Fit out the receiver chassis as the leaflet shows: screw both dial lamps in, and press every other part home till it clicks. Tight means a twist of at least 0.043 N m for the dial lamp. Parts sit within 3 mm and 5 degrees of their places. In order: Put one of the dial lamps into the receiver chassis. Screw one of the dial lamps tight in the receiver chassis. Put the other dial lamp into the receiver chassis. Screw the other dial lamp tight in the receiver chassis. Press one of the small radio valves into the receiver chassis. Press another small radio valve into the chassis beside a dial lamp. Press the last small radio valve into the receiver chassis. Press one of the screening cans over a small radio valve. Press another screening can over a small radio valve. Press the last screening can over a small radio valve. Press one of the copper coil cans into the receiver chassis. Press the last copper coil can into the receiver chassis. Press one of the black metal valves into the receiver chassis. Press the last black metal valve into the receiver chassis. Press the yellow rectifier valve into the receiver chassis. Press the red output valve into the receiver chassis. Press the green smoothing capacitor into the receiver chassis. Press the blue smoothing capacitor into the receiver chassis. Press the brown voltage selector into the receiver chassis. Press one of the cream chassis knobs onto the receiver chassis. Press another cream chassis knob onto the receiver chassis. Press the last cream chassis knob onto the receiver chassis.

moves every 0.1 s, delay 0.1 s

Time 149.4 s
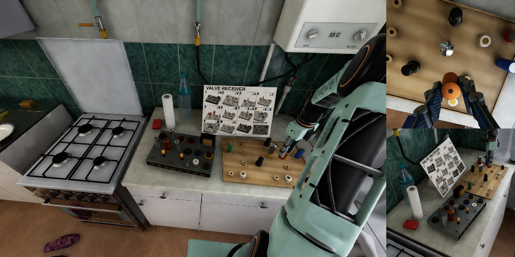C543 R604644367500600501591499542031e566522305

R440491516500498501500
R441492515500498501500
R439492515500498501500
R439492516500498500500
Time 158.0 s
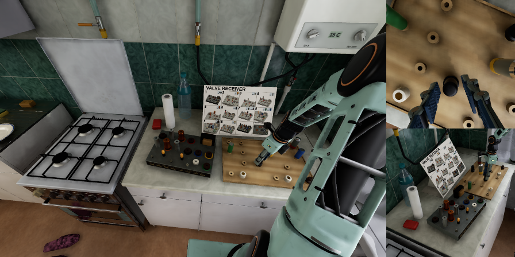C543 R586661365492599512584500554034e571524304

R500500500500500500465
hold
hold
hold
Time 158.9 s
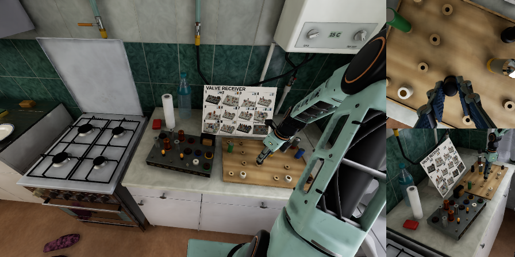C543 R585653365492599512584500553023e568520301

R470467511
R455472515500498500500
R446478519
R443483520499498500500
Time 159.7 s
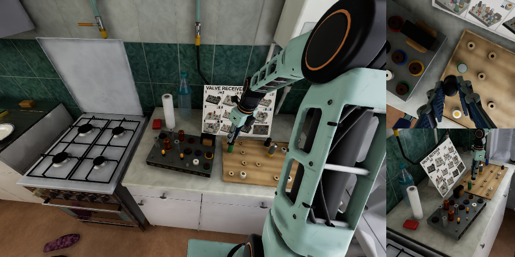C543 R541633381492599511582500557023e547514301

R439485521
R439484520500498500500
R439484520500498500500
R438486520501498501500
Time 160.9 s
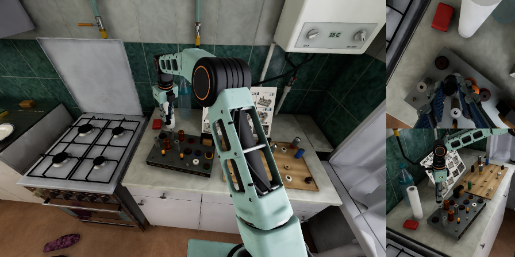C543 R465627406491599509577501564023e514536323

R480541508502498501500
R490535505
R497525502501499501500
R499516501500499500500
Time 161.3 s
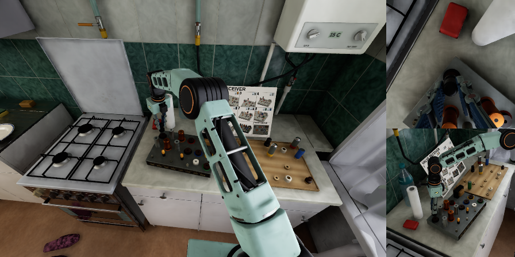C543 R456645409491599510575500566023e506550329

R500507500500499500500
hold
R501500500
hold
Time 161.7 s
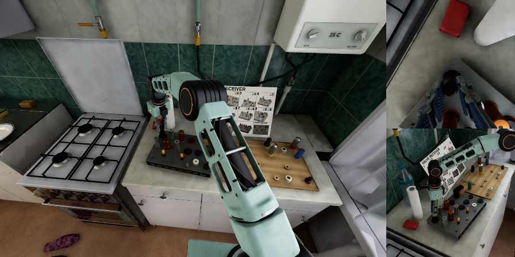C543 R456647409491599510575500566023e506551330

hold
R501502500
R501503500
R501505500
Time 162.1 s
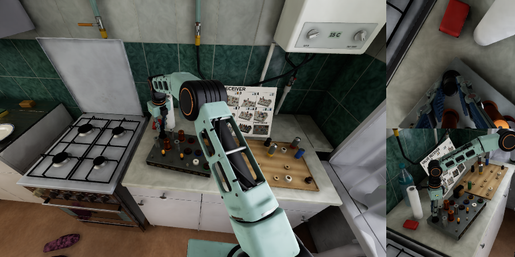C543 R457648409491599510575500566023e506551330

R500505500
R500505500
R500505500
R501506500
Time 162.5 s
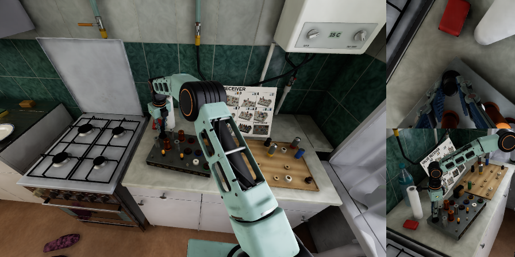C543 R457650409491599510575500566023e506552330

R500507500
R500508500
R500510500
R501511500
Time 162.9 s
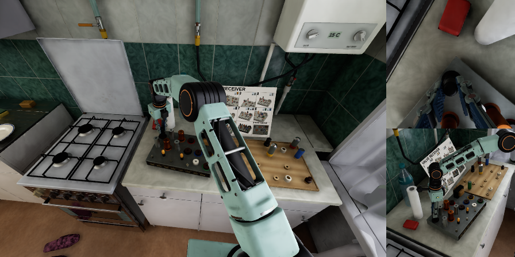C543 R456651409490599511575500566023e506553331

R501513500
R501512500
R501513500
R501514500
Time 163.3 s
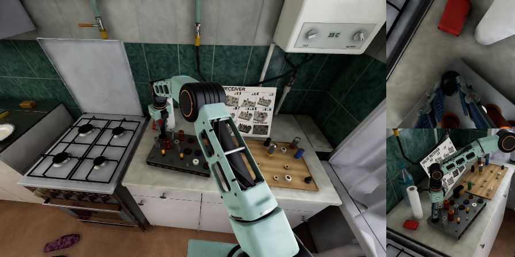C543 R456652410490599511575500566023e505553332

R499502501500500500500
R500502501
hold
hold
hold
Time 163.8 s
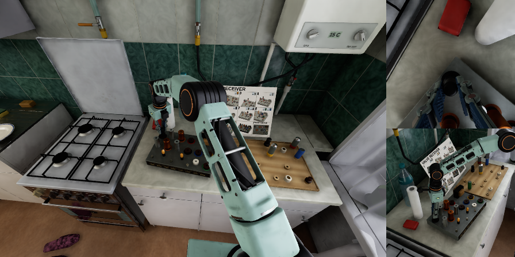C543 R456652409490599511575500566023e506552331

hold
R500500500
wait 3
R500501501500500500515
R500501501500500500512
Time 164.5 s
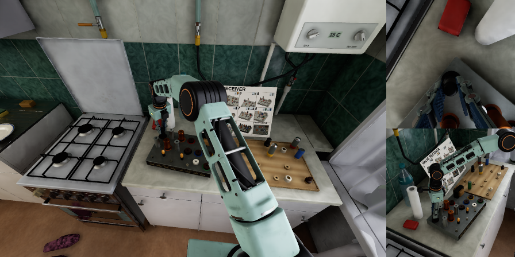C543 R457652409490599511575500566023e506552330

R500500500
hold
hold
hold
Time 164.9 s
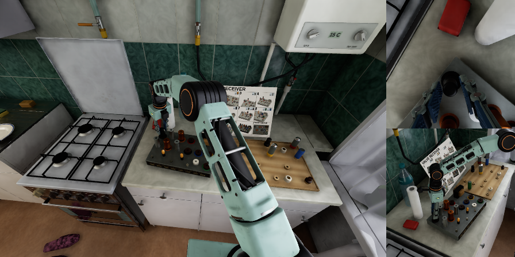C543 R457652409490599511575500566035e506552330

R500490500499500499500
R502478500
R506466500
R513463499499501500500
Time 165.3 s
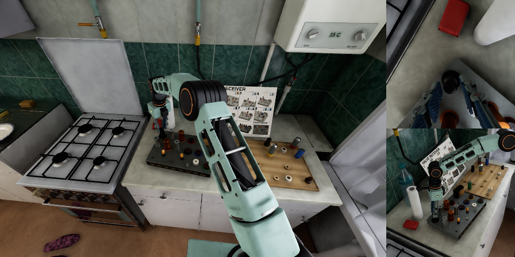C544 R457647409491599511575500566035e506551330

R532469498499502500500
R553480496498502499505
R565492495498502499500
R566500495498502499500
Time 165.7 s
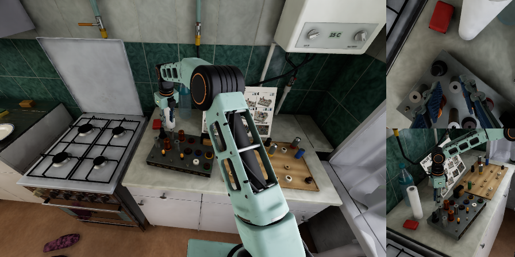C543 R474634408492599509577500564039e518537325

R565504495498503499500
R563505495498503499500
R564506494498502499500
R565507494498502499500
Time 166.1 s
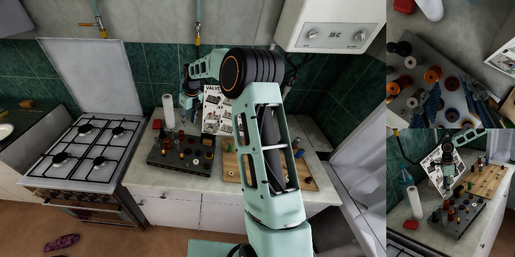C543 R499635406493599508579501562040e529532323

R566507495499502498500
R566507496499502498500
R566506496498502499500
R565505495498502499500
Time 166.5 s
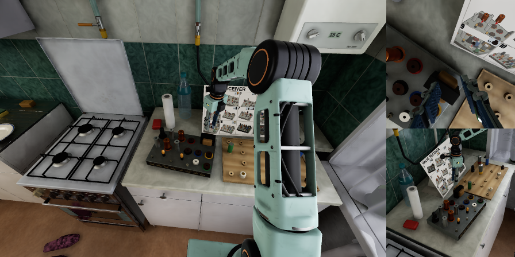C543 R528638403494600506580501559040e541529321

R565506494498503499500
R564507494499503499500
R565508495499502498500
R565508496499502498500
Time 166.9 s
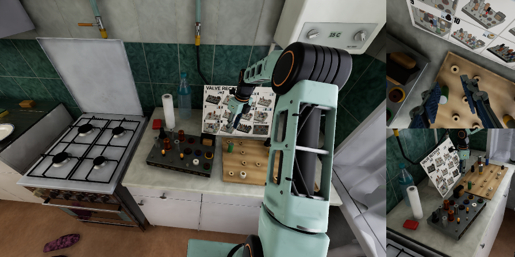C543 R560641401496600504583501556040e556532320

R564506496499502499500
R563505497499502499500
R561505497499502498500
R557507497499503498500
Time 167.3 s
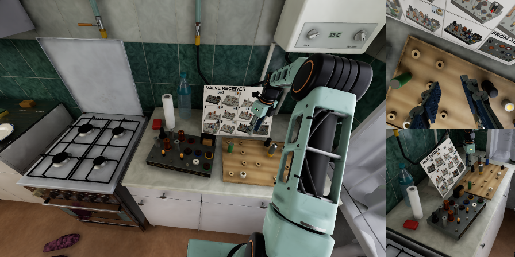C543 R584644399497600502584501554040e566536321

R547510497499503499500
R536513497499502499500
R521513499499501498500
R510511500499501498500
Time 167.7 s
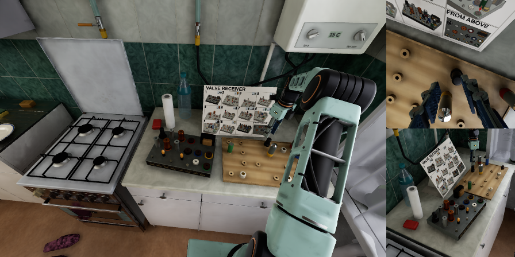C543 R607649398498600500586501551040e575546323

R503506500500501499500
hold
hold
hold
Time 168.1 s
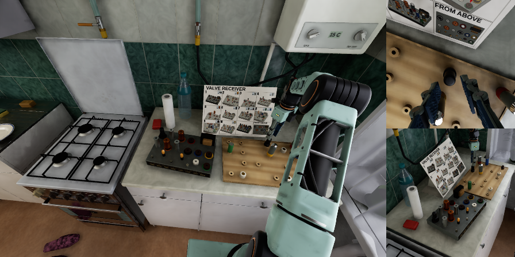C543 R608651398499600500587501550040e576547324

R499510501
R498519501
R498522500
R499520500
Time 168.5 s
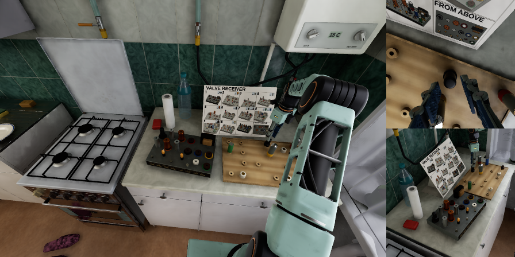C543 R608655398500600500587500550040e576549325

R500515500
R500508500
hold
R500501500
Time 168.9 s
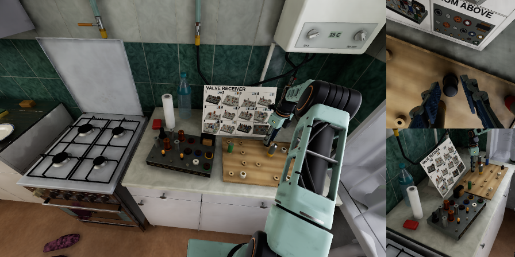C543 R607661398500600500587500550040e576552326

hold
R500500500500500500460
hold
hold
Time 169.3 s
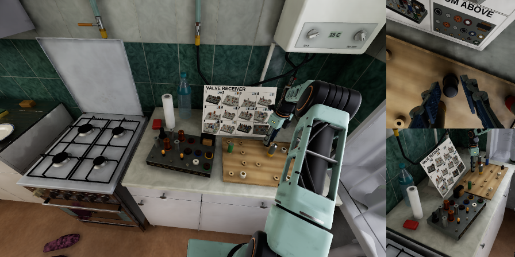C543 R607662398500600500587500550033e576552326

hold
hold
hold
hold
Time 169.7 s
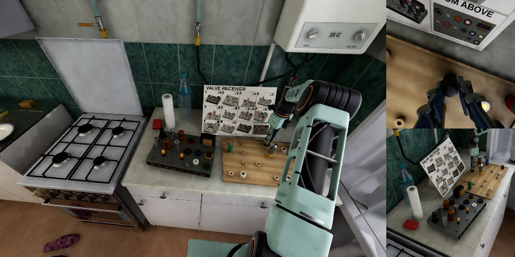C543 R607662398500600500587500550023e576552326

hold
R500490500
R498480500
R490472498
R480469496
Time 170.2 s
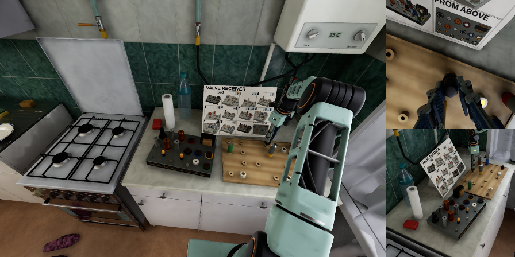C543 R607656398500600500587500550023e576549325

R464469493
R450472491499499500500
R442479491
R440485491
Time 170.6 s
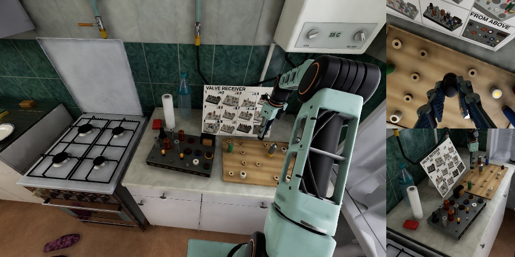C543 R589643395500600501586499550023e567536320

R439488491499499501500
R439488492
R438488492
R439489491500499500500
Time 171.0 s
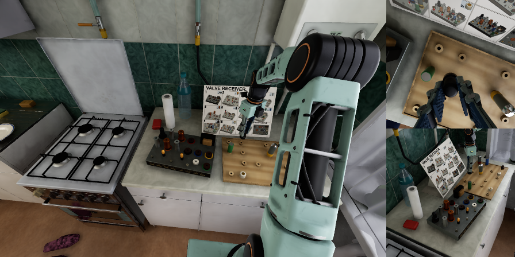C543 R559637390500600500586500551023e551524314

R440490489
R440492488
R440495490499499501500
R439497493
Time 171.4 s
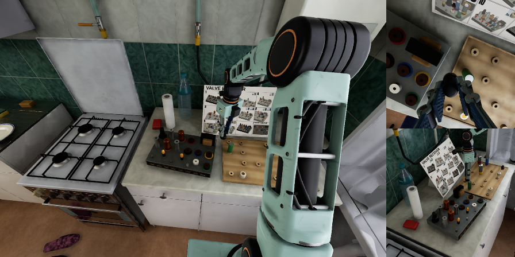C543 R533634386500600500585500552023e540520310

R438501493
R438505492500499500500
R442512492
R448518493500499501500
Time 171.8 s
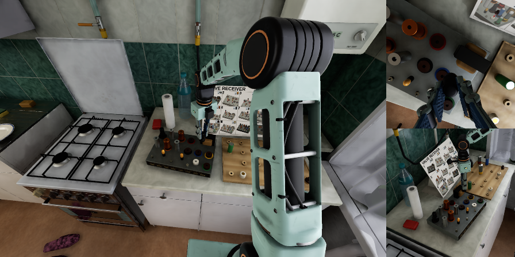C543 R506636383501600500585500553023e529521311

R461524495
R476525497
R489521498
R497515499
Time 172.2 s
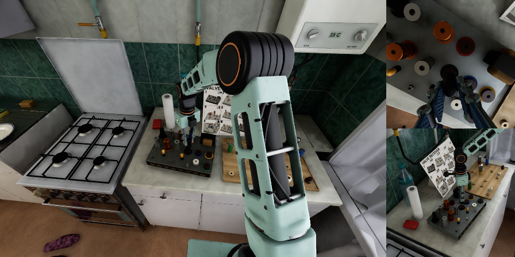C543 R494645381500600499584500554023e524525315

R500507500
hold
R500500500500499500500
hold
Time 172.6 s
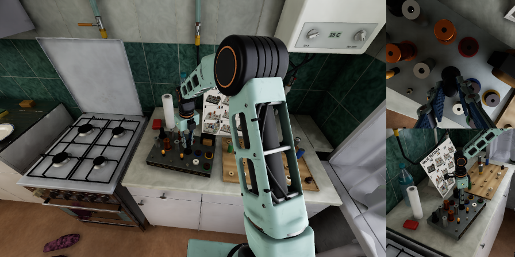C543 R493648381499600500584501554023e523526316

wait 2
R501501500
R501503500
R501504500
R500505500
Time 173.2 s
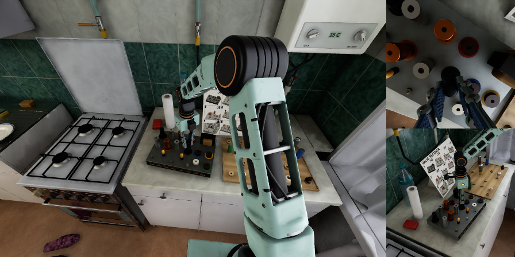C543 R494649381500600500584501554023e523527317

R500506500
R500506500
R500506500
R500507500
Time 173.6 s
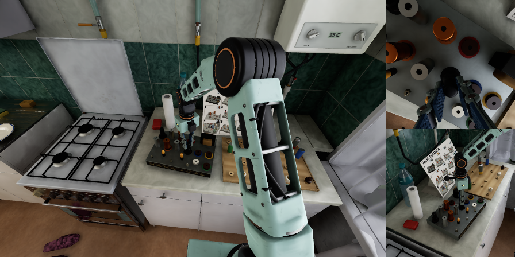C543 R494651381499600500584501554023e523528318

R500508500
R500510500
R500511500
R500511500
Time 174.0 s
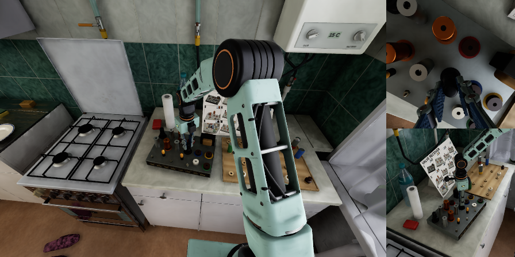C543 R494652381499600500584500554023e523528319

R501513500
R500501501500500500500
hold
hold
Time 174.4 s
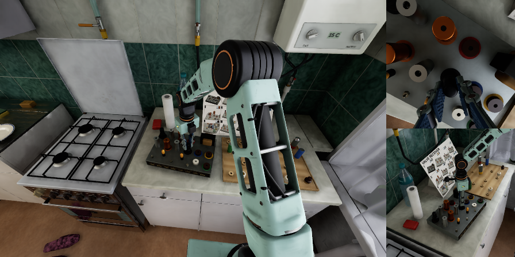C543 R494652381499600500584500554023e523528318

hold
hold
hold
R500501500500500500514
R501501500500500500511
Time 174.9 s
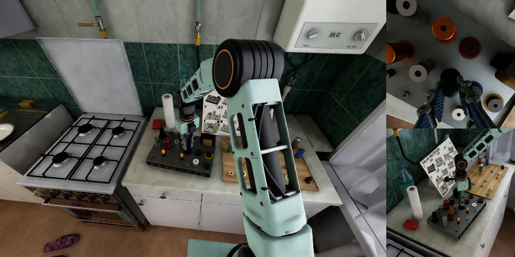C543 R494652381499600500584500554023e523528318

hold
hold
hold
hold
R499488499
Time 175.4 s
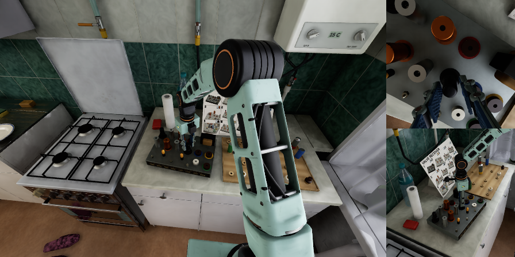C543 R494653381499600500584500554035e523528318

R500475499500501500500
R505465500500502500500
R513462501499503500511
R530468501499505500500
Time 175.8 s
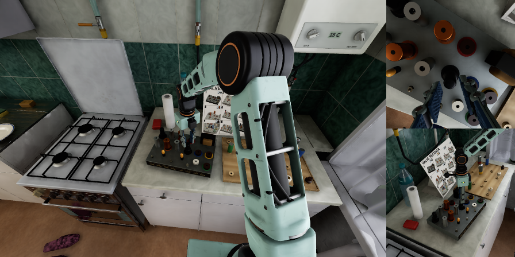C543 R495643381499600501585500553035e524524314

R547478501500506500500
R556489501500507500500
R558497501499507500500
R558502501499507499500
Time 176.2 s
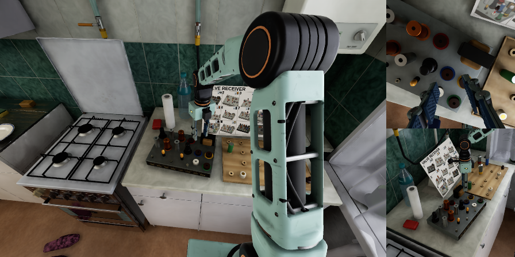C543 R516633381499600500590501544046e535518308

R558502502500507499500
R558503501500507500500
R558504499500506500500
R558505498500507499500
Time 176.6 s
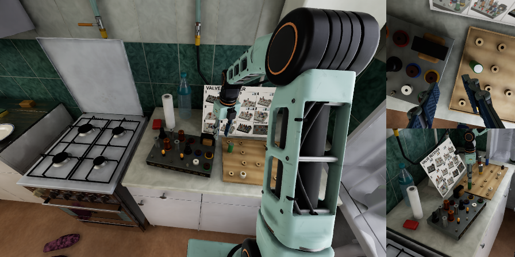C543 R538634382499600500593501536046e541517307

R558504497500507499500
R558503498500507500500
R559503498500507500500
R558503499500507499500
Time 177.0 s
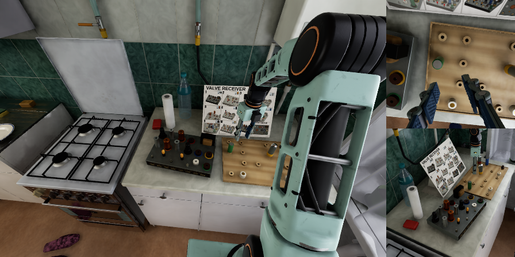C543 R567636381499600500597501525046e553520308

R557503500500506499500
R557503500500506500500
R554505500500507500500
R546507499500507499500
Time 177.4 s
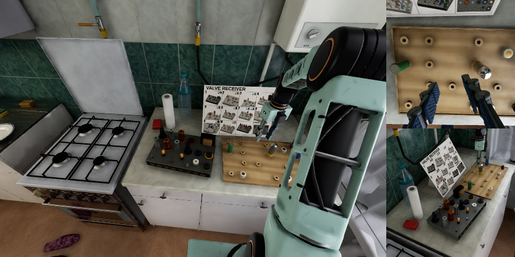C543 R592637380499600500599501515046e564525310

R535510499500507499500
R521511500501506499500
R510510501501504499500
R503506501
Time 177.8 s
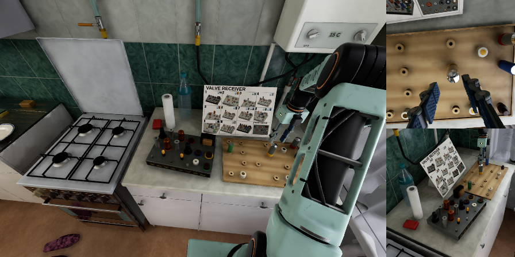C543 R605641380499600500600501506046e568529312

hold
R499500500500500500500
hold
R500502500
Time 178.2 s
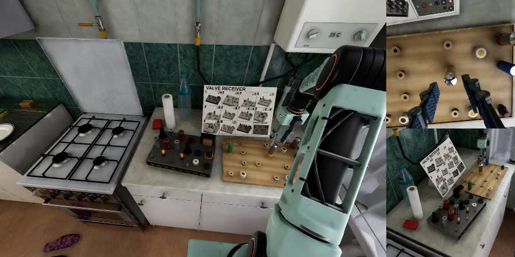C543 R605642380500600500600500505046e569530313

R500511500
R500520500
R500526500
R500525501
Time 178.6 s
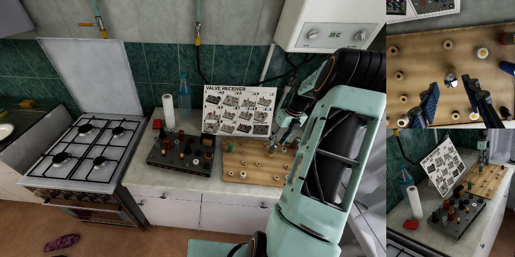C543 R605647380500600500600500505046e569531314

R500518501
R500510501
hold
hold
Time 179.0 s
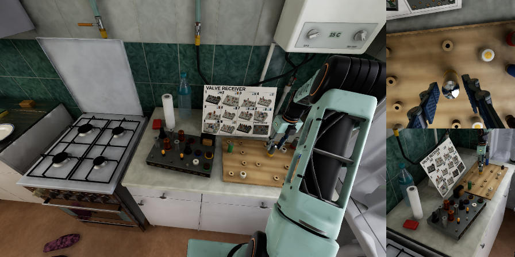C543 R605655381500600500600500505046e571535317

R500500500500500500460
R500500500500500500460
R500500500500500500460
R500500500500500500467
